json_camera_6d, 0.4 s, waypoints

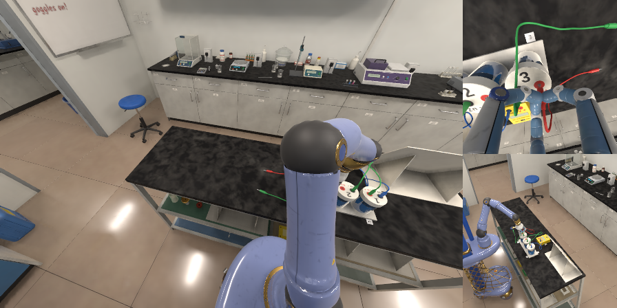R 383 115 670, -3 50 87, -52 -75 41, 0, tips 0 -4 128, 6 8 131, -10 -2 129. Base. Head 15 47. Camera 705, 0 -68 -73
{"arm": {"position": [0.383, 0.115, 0.670], "rotation": [-0.852, 0.440, -0.285, -0.523, -0.746, 0.412], "gripper": 0.000, "thumb": [0.000, -0.004, 0.128], "index": [0.006, 0.008, 0.131], "middle": [-0.010, -0.002, 0.129]}, "base": [0.000, 0.000, 0.000], "head": [0.260, 0.821]}

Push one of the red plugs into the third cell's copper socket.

{"arm": {"position": [0.385, 0.121, 0.680], "rotation": [-0.851, 0.439, -0.286, -0.524, -0.744, 0.415], "gripper": 0.000, "thumb": [0.000, 0.001, 0.125], "index": [-0.007, -0.004, 0.119], "middle": [0.006, -0.004, 0.120]}, "base": [0.000, 0.000, 0.000], "head": [0.259, 0.821]}
